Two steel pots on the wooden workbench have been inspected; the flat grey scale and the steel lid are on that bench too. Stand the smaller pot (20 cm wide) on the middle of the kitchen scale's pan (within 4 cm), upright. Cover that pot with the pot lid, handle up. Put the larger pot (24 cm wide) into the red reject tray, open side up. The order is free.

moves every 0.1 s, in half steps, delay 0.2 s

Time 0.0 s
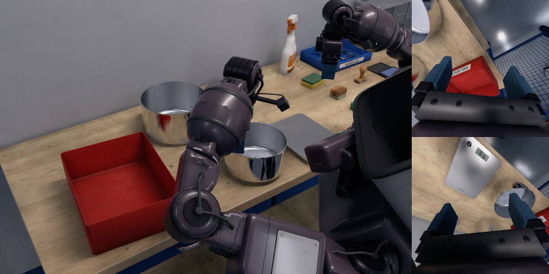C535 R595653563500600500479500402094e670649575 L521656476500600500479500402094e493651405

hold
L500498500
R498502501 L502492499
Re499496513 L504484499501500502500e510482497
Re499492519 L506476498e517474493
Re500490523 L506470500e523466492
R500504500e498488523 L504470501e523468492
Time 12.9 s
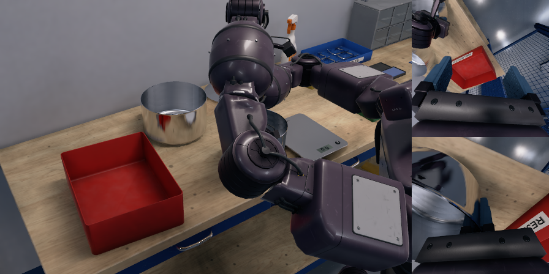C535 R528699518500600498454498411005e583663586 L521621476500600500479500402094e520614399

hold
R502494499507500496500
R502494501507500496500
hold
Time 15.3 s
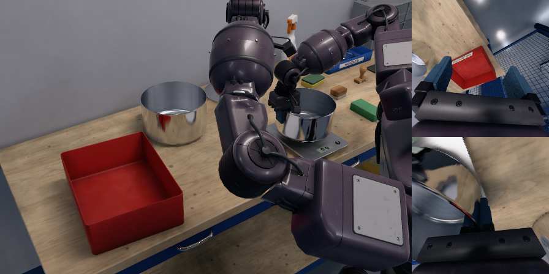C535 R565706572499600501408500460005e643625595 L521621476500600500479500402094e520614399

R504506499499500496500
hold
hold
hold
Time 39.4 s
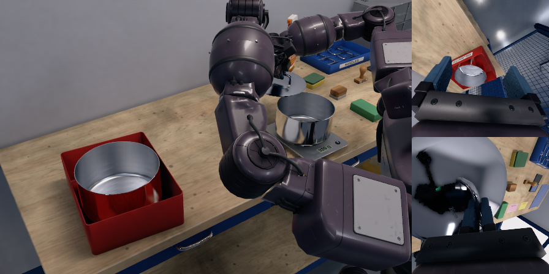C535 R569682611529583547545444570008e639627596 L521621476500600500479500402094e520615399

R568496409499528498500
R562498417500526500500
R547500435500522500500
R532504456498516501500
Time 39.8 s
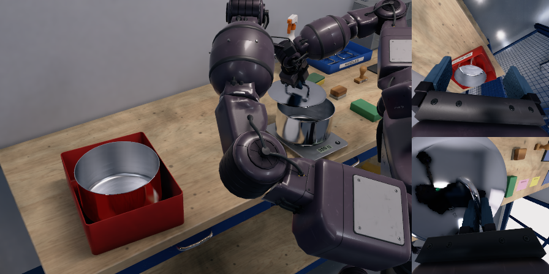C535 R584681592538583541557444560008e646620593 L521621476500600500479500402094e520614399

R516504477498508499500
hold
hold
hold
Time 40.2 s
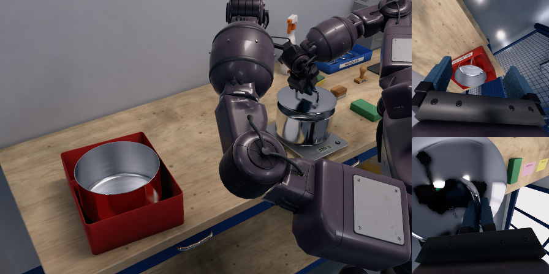C535 R589682584542583537563444555008e649618592 L521621476500600500479500402094e520615399

R499508496
R498518494
R498524494
R499524496
R499522498
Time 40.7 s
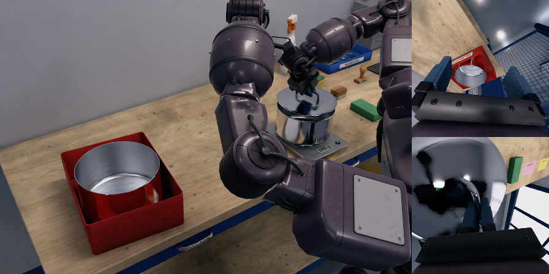C535 R589684584542583537562444555008e647619593 L521621476500600500479500402094e520615399

R500520500500500500526
R500512500
hold
hold
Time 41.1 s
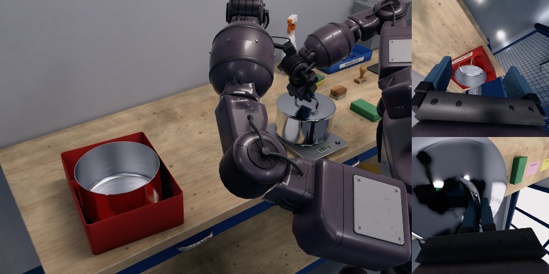C535 R589688583542583537562444555008e646620593 L521621476500600500479500402094e520614399

R500500500
hold
hold
hold
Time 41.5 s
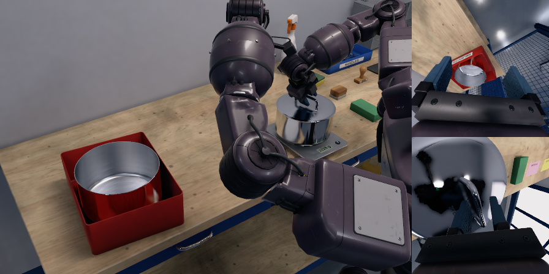C535 R589689583542583537562444555034e646621594 L521621476500600500479500402094e520614399

hold
R498482501
R500462500500500500540
R506434498500500500540
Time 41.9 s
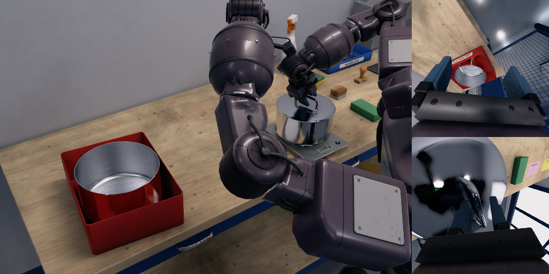C535 R589689583542583537562444555034e646621594 L521621476500600500479500402094e520615399

R519418495500500500540
R543418490500500500540
R568430483500500500540e579442449
R580442480500500500540
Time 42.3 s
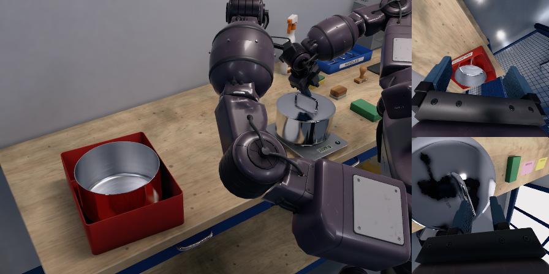C535 R590678583542583537563444555038e651615591 L521621476500600500479500402094e520614399

R579452478500500500527
R562464485
R543476490
R522488496
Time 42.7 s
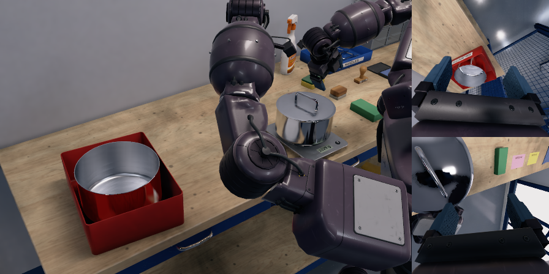C535 R605665579541583537562445555094e667604579 L521621476500600500479500402094e520614399

hold
hold
hold
R500500500
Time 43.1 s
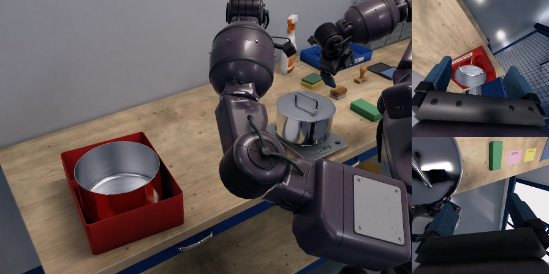C535 R611662578542583537562444555094e674601573 L521621476500600500479500402094e520615399

hold
hold
hold
hold
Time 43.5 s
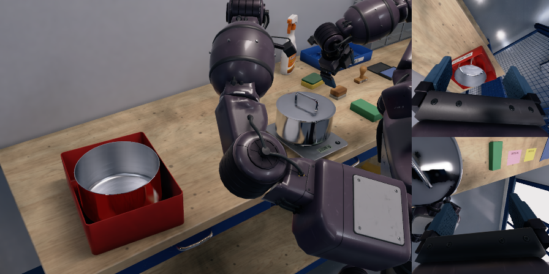C535 R611662578542583537562444555094e674601573 L521621476500600500479500402094e520614399

hold
hold
hold
hold
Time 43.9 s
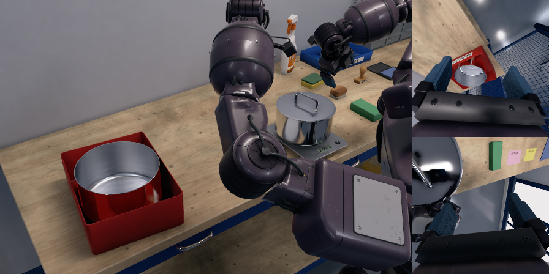C535 R611662578542583537562444555094e674601573 L521621476500600500479500402094e520615399

done
